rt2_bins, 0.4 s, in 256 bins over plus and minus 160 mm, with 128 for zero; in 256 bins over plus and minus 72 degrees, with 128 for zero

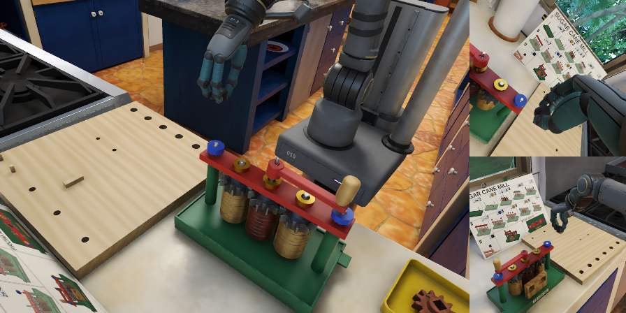R 491 -45 236, 0 0 -100, 100 6 0, 13, tips 13 25 104, 18 51 105, 3 51 105. Base. Camera 846 267 471, -63 -48 -61, -67 74 11

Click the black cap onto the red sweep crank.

0 136 182 128 128 128 131 255 128 128 128 128 128 128 128 128 128 128 128 128
